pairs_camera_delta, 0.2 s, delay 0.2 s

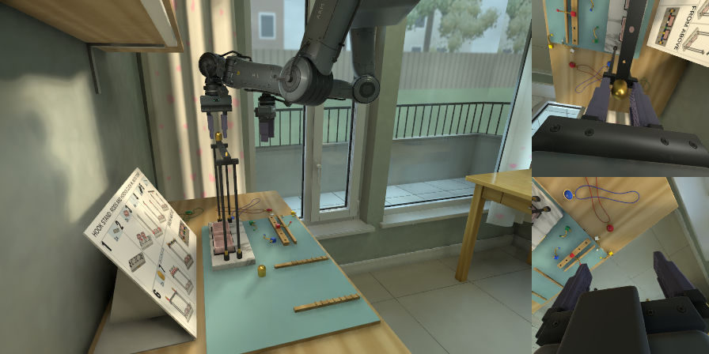R 8 -162 1079, 2 95 30, 24 -29 93, 94. L -155 -139 880, 2 95 30, -97 9 -23, 31. Base. Camera 472, -2 -95 -30

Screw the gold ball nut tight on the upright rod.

R: position x=+0 y=+0 z=+0 | L: position x=+0 y=+0 z=+0 rotation rx=+0.8 ry=+37.9 rz=+11.7 grip=-18 | base forward=+0 left=+0 turn_left=+0.0
